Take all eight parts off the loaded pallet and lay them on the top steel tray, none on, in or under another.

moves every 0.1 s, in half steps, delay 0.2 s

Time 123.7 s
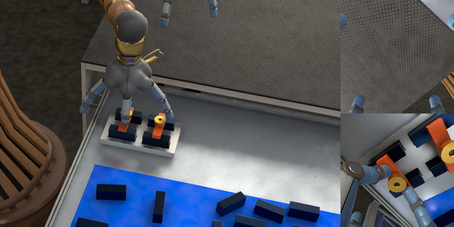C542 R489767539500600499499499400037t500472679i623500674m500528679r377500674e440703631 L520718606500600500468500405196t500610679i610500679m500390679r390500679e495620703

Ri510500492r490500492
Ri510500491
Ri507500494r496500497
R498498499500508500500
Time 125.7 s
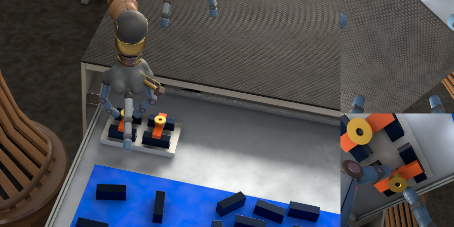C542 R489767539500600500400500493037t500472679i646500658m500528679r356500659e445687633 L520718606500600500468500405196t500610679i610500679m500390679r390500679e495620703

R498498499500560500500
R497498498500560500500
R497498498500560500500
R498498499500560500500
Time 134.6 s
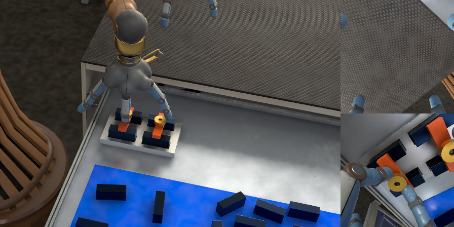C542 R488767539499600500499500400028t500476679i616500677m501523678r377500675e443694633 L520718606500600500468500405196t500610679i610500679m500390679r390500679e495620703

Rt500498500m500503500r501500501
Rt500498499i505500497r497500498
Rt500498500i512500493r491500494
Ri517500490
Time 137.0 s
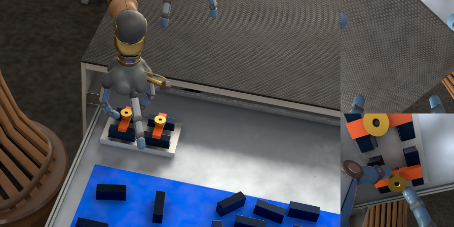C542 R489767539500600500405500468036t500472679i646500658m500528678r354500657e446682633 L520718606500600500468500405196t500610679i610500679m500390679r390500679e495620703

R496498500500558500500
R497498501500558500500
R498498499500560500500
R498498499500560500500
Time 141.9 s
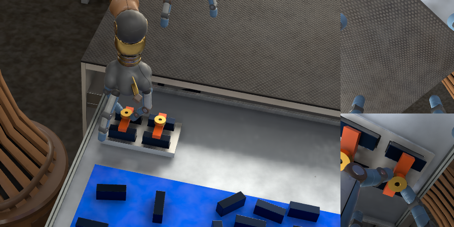C542 R489767538500600500410500543026t500477678i615500677m499523678r384500677e448674632 L520718606500600500468500405196t500610679i610500679m500390679r390500679e495620703

R497498498500428500500
R497498498502428501500
R497498498503428499500
R497498498501426498500
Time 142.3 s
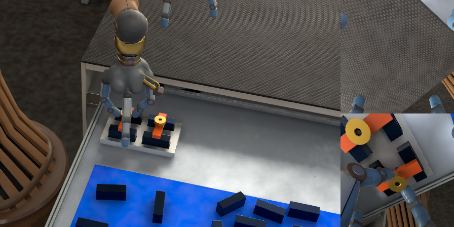C542 R489767539499600500401499489026t500477678i615500677m499523678r384500677e447677633 L520718606500600500468500405196t500610679i610500679m500390679r390500679e495620703

R498498499500426500500
R497498501500428500500
R497498498500428500500m503488494
R497498498500428500500
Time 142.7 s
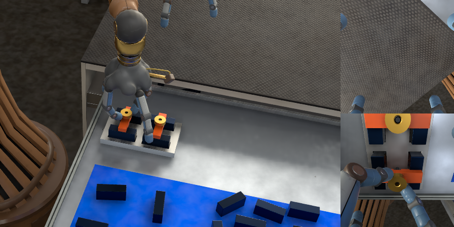C542 R489767539500600500418500443026t500477678i615500677m499523678r384500677e447680633 L520718606500600500468500405196t500610679i610500679m500390679r390500679e495620703

R498498499500428500500
R498498499500442500500
R497498498500470500500
hold
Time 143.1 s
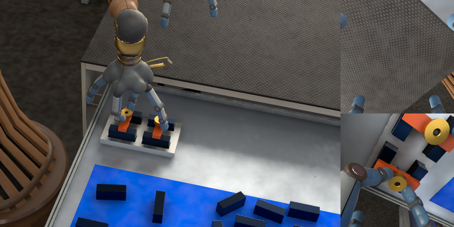C542 R489767539499600499467499406026t500477678i615500677m499523678r384500677e445684633 L520718606500600500468500405196t500610679i610500679m500390679r390500679e495620703

hold
Rt500506497i497498502m502492496
Rt500502499i499499501m501497499
Rt500499500i499500500m500501500
Rt500499500i499500500m500501500
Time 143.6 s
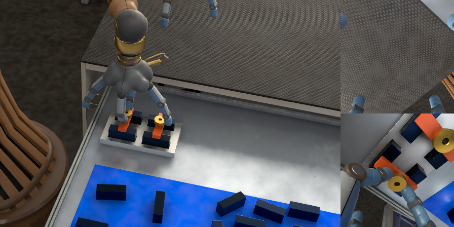C542 R489767539499600499479499402026t500477679i619502675m499523678r384500677e445685633 L520718606500600500468500405196t500610679i610500679m500390679r390500679e495620703

Rt500498500m500502500
Rt500498500m500502500
Rt500497500m500502500
Rt500498500
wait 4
R498500499500512500500i498500501
R498500499500536500500
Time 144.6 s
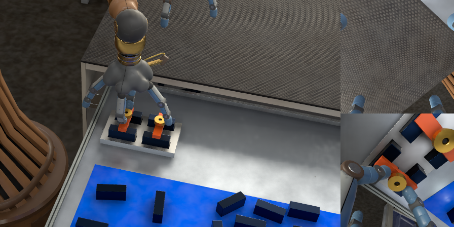C542 R488767539499600499479499402035t500472679i619502675m499526679r384500677e445685633 L520718606500600500468500405196t500610679i610500679m500390679r390500679e495620703

R498498499500554500500
R498498499501560498500i511499494m500501500r487500493
R497498498499560497500i519498489r483500491
R496498500498560499500r483500490
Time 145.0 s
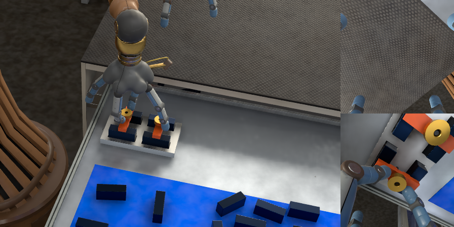C542 R489767539499600499456499410035t500472679i618502675m499527679r384500677e446683633 L520718606500600500468500405196t500610679i610500679m500390679r390500679e495620703

R496498500500560500500i512499492m501501500r484500489
R498498499500560500500i509499493r486500489
R498500499500560500500i508500494
R498500499500548500500r494500495
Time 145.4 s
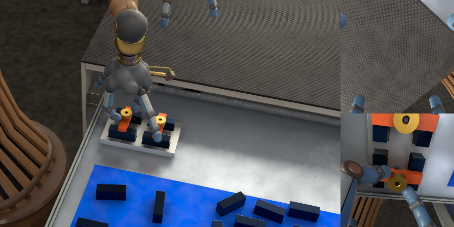C542 R489767539499600500421499439036t500472679i636501665m499527679r365500667e447679633 L520718606500600500468500405196t500610679i610500679m500390679r390500679e495620703

R497498498500524500500i504500497
hold
R498498499
hold
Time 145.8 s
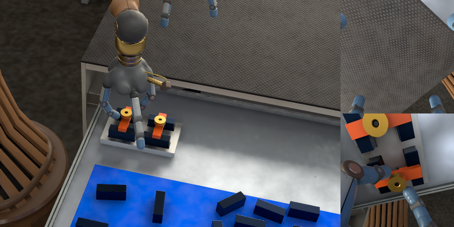C542 R489767538499600500405499469036t500472679i645500658m500528679r354500658e447677632 L520718606500600500468500405196t500610679i610500679m500390679r390500679e495620703

hold
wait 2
Rt500505500m500495500
hold
Rt500505500m500495500
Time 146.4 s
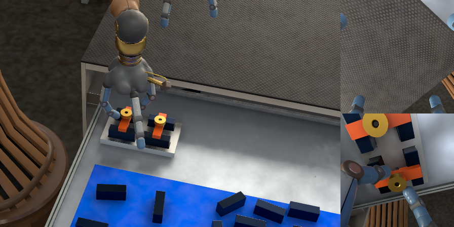C542 R489767538499600500405499469036t500472679i646500658m500528679r354500658e447677632 L520718606500600500468500405196t500610679i610500679m500390679r390500679e495620703

Rt500505500
Rt500503499i499500501m500495498r501500501
Rt500505496i494500505m500491495r505500504
Rt500508495i492500506m500487493r507500506
Ri492500506r508500506
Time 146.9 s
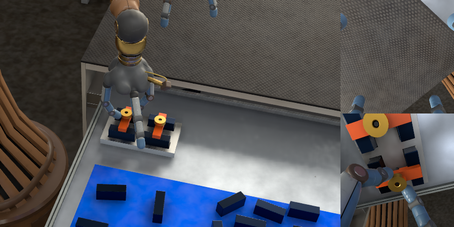C542 R489767539499600500405499469028t500477680i645500658m500524680r355500658e447677632 L520718606500600500468500405196t500610679i610500679m500390679r390500679e495620703

Ri492500506r508500506
Ri492500506r508500506
Ri492500505r508500505
Ri492500505r508500505
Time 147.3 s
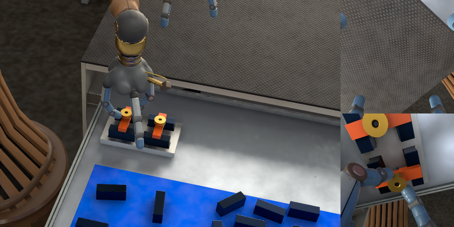C542 R489767538499600500405499469026t500478678i635500666m500523679r364500666e447677632 L520718606500600500468500405196t500610679i610500679m500390679r390500679e495620703

Ri492500505r508500505
Ri492500505r508500505
Ri491500505r509500505
hold
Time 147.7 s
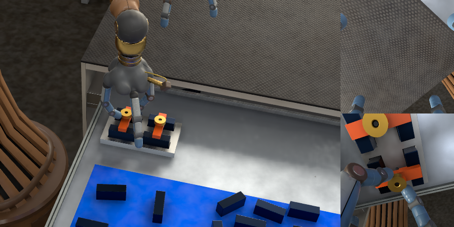C542 R489767538499600500405499469026t500478678i626500672m500523679r374500672e447677632 L520718606500600500468500405196t500610679i610500679m500390679r390500679e495620703

Ri495500502r505500502
Ri496500502r504500502
hold
hold
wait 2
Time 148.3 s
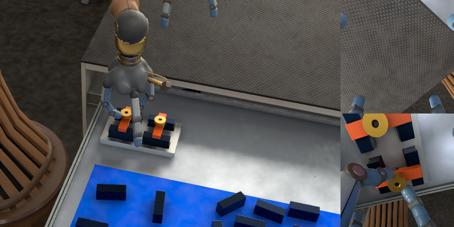C542 R489767538499600500405499469026t500478678i616500677m500523679r384500677e447677632 L520718606500600500468500405196t500610679i610500679m500390679r390500679e495620703

hold
hold
R498496499
hold
R498494499
hold
R498498499
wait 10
R497498498
hold
hold
hold
R497500501
hold
hold
Rt500506497m500490495
Rt500503499m500496498
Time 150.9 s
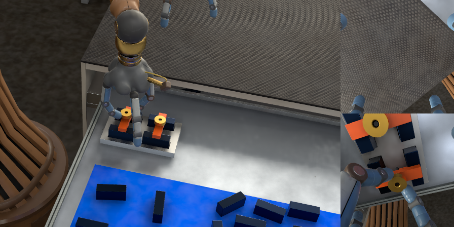C542 R489767539499600500405499469028t500477679i615500677m500524679r384500677e447677633 L520718606500600500468500405196t500610679i610500679m500390679r390500679e495620703

R497498498t500499500m500501500
Rm500501500
Rt500498500m500501500
Rt500498500m500502500
Rt500497500m500503500
Ri502500499r498500499
Rt500498500i516500491r484500491
Ri519500489r481500489
Rt500499500i519500488r481500489
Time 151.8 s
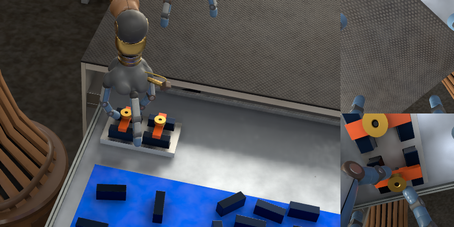C542 R489767538499600500405499469035t500473679i616500677m500528679r383500677e447677632 L520718606500600500468500405196t500610679i610500679m500390679r390500679e495620703

Ri515500489r484500489
Ri512500491r489500491
Rr493500494
Ri504500496
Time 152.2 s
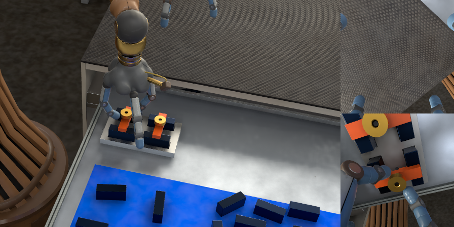C542 R489767538499600500405499469037t500472679i639500663m500528679r360500663e447677632 L520718606500600500468500405196t500610679i610500679m500390679r390500679e495620703

Ri502500499r498500498
R498500499501512498500
R498500499501528498500r499500499
R497498498501548498500
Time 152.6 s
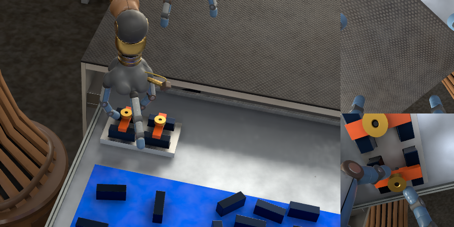C542 R489767538499600500405499470037t500472679i645500658m500528679r355500658e447677632 L520718606500600500468500405196t500610679i610500679m500390679r390500679e495620703

R497498498500564500500
R497498501500578500500
R497498501500588500500
R497498501500592500500
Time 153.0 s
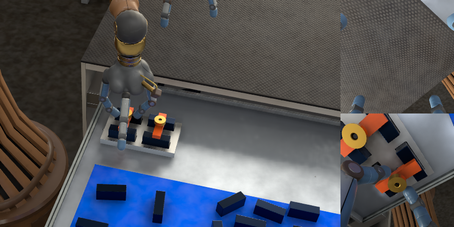C542 R489767538500600500400500503037t500472679i646500657m500528679r354500657e448674632 L520718606500600500468500405196t500610679i610500679m500390679r390500679e495620703

R497500498500592500500
R497500498500592500500
R497500498500594500500
R497498501500594500500e503496495
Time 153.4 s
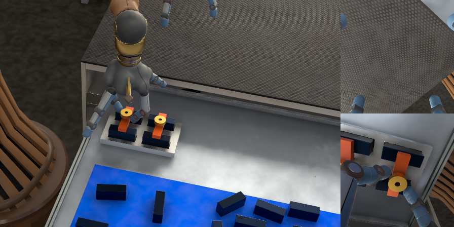C542 R489767538500600501431500573037t500472679i646500657m500528679r354500657e449670631 L520718606500600500468500405196t500610679i610500679m500390679r390500679e495620703

R497498501500592500500
R496498500500592500500
R497500498500592500500
R498500499500592500500
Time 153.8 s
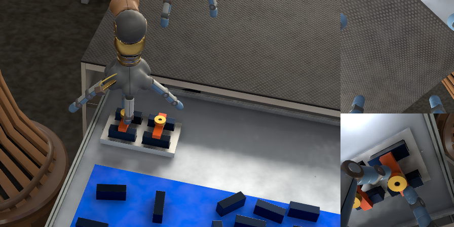C542 R489767539500600500496500600037t500472679i646500657m500528679r354500657e449668631 L520718606500600500468500405196t500610679i610500679m500390679r390500679e495620703

R498498499500592500500
R498498499500592500500
R496498500500592500500
R496498500500592500500e503496495
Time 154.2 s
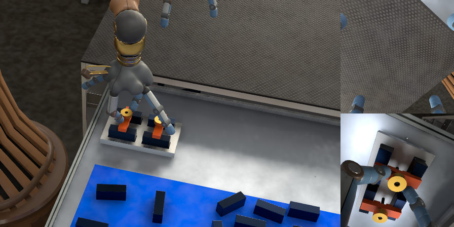C542 R489767538500600500562500578037t500472679i646500657m500528679r354500657e450664630 L520718606500600500468500405196t500610679i610500679m500390679r390500679e495620703

R498498499500592500500
R498498499500592500500
R497498498500592500500
R496500500501592498500
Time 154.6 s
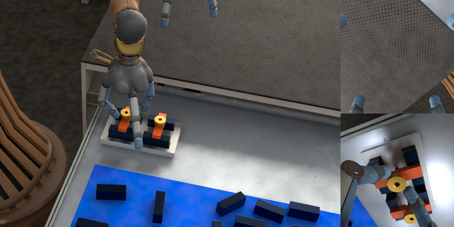C542 R488767539500600500598500518037t500472679i646500657m500528679r354500657e450662630 L520718606500600500468500405196t500610679i610500679m500390679r390500679e495620703

R496500500501592498500
R497498498500584500500e503502495
R498498499500574500500
R498500499500558500500
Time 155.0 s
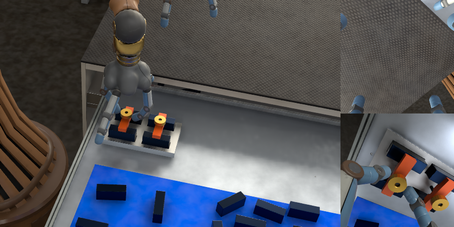C542 R488767539500600500587500450037t500472679i646500657m500528679r354500657e450660629 L520718606500600500468500405196t500610679i610500679m500390679r390500679e495620703

R497500498501540498500
R497498498501520498500
hold
hold
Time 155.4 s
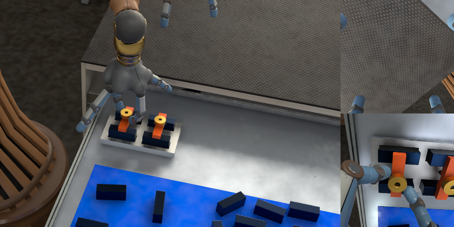C542 R488767539500600500561500421037t500472679i646500657m500528679r354500657e451659629 L520718606500600500468500405196t500610679i610500679m500390679r390500679e495620703

Rt500503500m500497500
Rt500505500m500495500
Rt500505500m500494500
Rt500505500m500494500
Rt500502499m500497498
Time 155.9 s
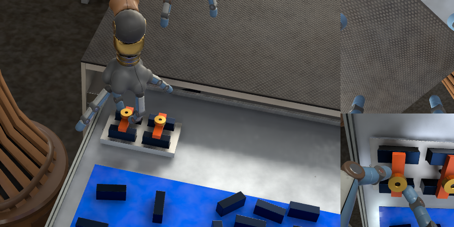C542 R488767539500600500561500421032t500475679i646500657m500526679r354500657e451659629 L520718606500600500468500405196t500610679i610500679m500390679r390500679e495620703

Rt500505497i497500503m500493496r503500503
Rt500507495i492500506m500488493r507500506
Rt500508495m500487493r508500506
R497498501500498500500t500508496i492500506r508500506
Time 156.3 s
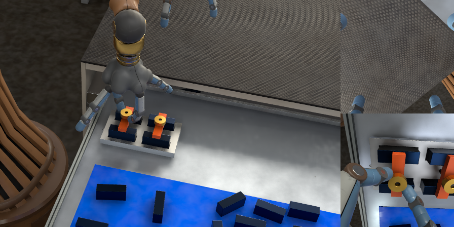C542 R488767539500600500561500421028t500477679i645500659m500524679r355500659e451659629 L520718606500600500468500405196t500610679i610500679m500390679r390500679e495620703

R497498501500486500500i492500506r508500506
R498498499500468500500i492500505r508500505
R498496499500448500500i492500505r508500505
R496496500500432500500i492500505r508500505
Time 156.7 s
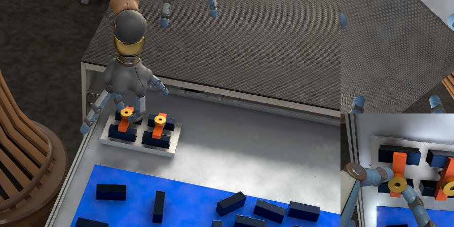C542 R488767539500600500564500424027t500477678i635500666m500524679r364500665e451659629 L520718606500600500468500405196t500610679i610500679m500390679r390500679e495620703

R496498500500418500500i492500505r508500505
R497498498500410500500i492500505m502488494r508500505e503514499
R496496500500408500500i491500504r509500504
R496496500500406500500
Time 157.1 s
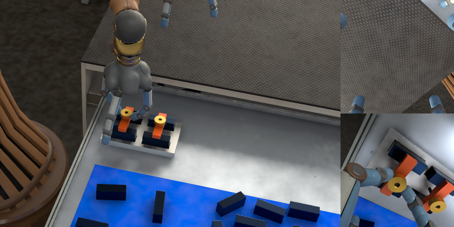C542 R488767539500600500596500472027t500477678i624500673m499523678r375500673e450660629 L520718606500600500468500405196t500610679i610500679m500390679r390500679e495620703

R497496498500406500500i495500502m503488494r505500502
R498496499500406500500e500516500
R498498499500406500500
R497498501500408500500
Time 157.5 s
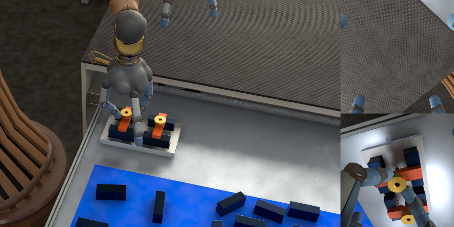C542 R488767539500600500591500542027t500477678i616500676m499524679r383500676e450662630 L520718606500600500468500405196t500610679i610500679m500390679r390500679e495620703

R497498501500408500500
R497498501500406500500
R498498499500406500500e500518500
R498498499500406500500
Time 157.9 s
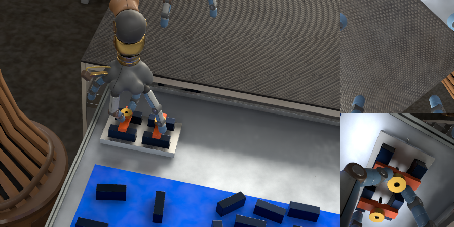C542 R488767538500600500541500591027t500477678i616500677m499523678r384500677e450664630 L520718606500600500468500405196t500610679i610500679m500390679r390500679e495620703

R496496500500406500500
R497498498500406500500e501520494
R498498499500406500500
R498498499501408498500
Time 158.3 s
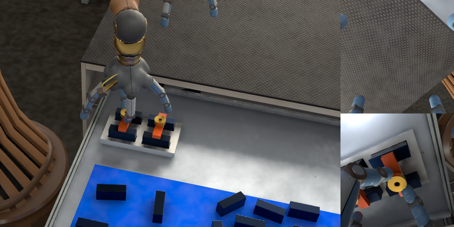C542 R489767538500600500471500596027t500477679i616500677m500523678r384500676e449667631 L520718606500600500468500405196t500610679i610500679m500390679r390500679e495621703

R497498498501408498500
R497498498500406500500
R496498500500406500500
R496498500500406500500e497522501
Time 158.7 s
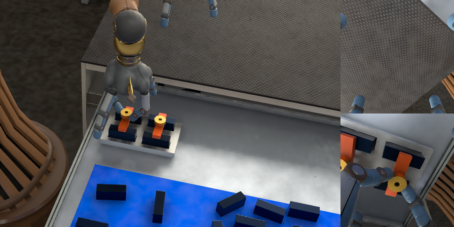C542 R489767538500600500420500560027t500477679i616500677m501523678r384500676e449670632 L520718606500600500468500405196t500610679i610500679m500390679r390500679e495620703

R496498500500406500500
R497498501500408500500
R497498501500408500500
R497498498500406500500e499528494
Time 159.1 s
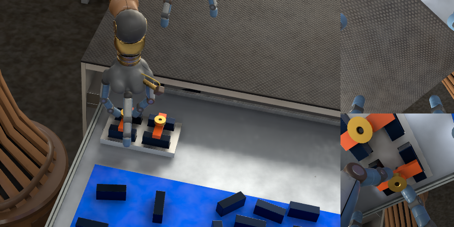C542 R489767539500600500401500484027t500477679i616500677m501523678r384500676e448674633 L520718606500600500468500405196t500610679i610500679m500390679r390500679e495620703

R498498499501406498500
R498498499501406498500m501490495
R498498499500412500500
R497498498500420500500
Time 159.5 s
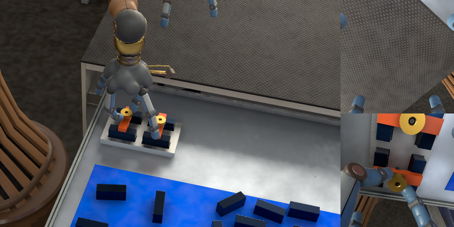C542 R489767539500600500430500429027t500477678i616500677m501523678r384500676e447679633 L520718606500600500468500405196t500610679i610500679m500390679r390500679e495620703

R497498498500434500500
R497498498500452500500
R496498500500472500500
Rt499506497m502493497
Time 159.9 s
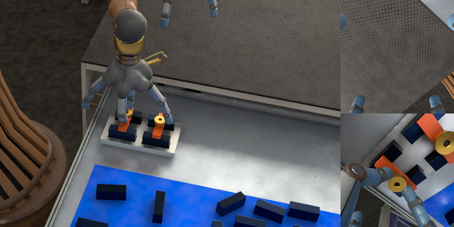C542 R489767539500600500487500401027t500477678i619502675m500523678r384500676e446683633 L520718606500600500468500405196t500610679i610500679m500390679r390500679e495620703

R497498498502498501500m502492497
hold
R498498499500500500500
Rt500503498m501496498
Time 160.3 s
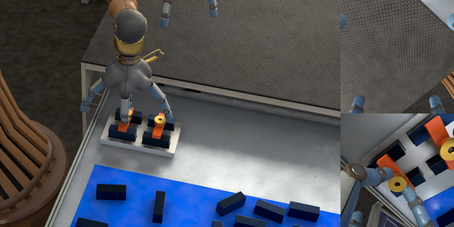C542 R488767539500600500496500400027t500477678i617500676m501523679r384500676e446684633 L520718606500600500468500405196t500610679i610500679m500390679r390500679e495620703

R496498500t500499500i501500500m500500499
Ri501500500m500501500
Rt500498500m500502500
Rt500498500i499500500m500502500
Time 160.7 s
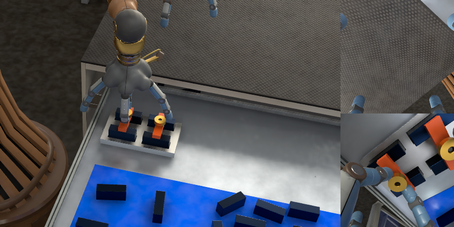C542 R488767539500600500496500400029t500476679i617500676m501524679r384500676e446684633 L520718606500600500468500405196t500610679i610500679m500390679r390500679e495620703

Rt500497500m500503500
Rt500497500m500503500
hold
hold
hold
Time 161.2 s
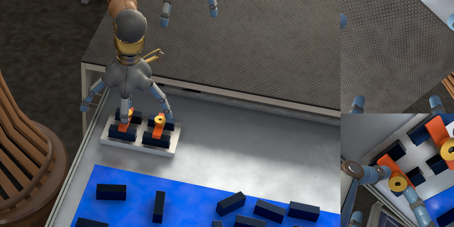C542 R488767539500600500496500400037t500472679i617500676m501528679r384500676e446684633 L520718606500600500468500405196t500610679i610500679m500390679r390500679e495620703

hold
Ri502500498r498500499
Ri504500498r496500498
Ri505500497
Ri506500497r496500498
Ri505500497r496500498
Ri505500497
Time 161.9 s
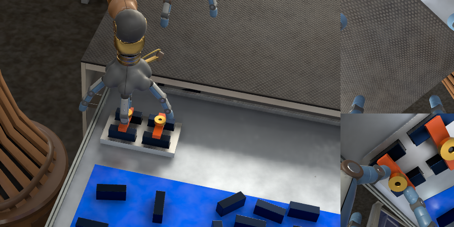C542 R488767539500600500496500400038t500472679i621500674m501529679r381500675e446684633 L520718606500600500468500405196t500610679i610500679m500390679r390500679e495620703

Ri505500497r497500498
Ri505500497
Ri505500497r497500498
Ri504500497r497500498
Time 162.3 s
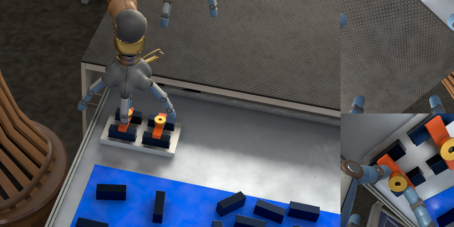C542 R488767539500600500496500400038t500472679i627500670m501529679r377500673e446684633 L520718606500600500468500405196t500610679i610500679m500390679r390500679e495620703

Ri504500497r496500498
Ri504500497r496500498
R498498499500502500500t500499500i512500493r483500489
R498498499500514500500r485500490
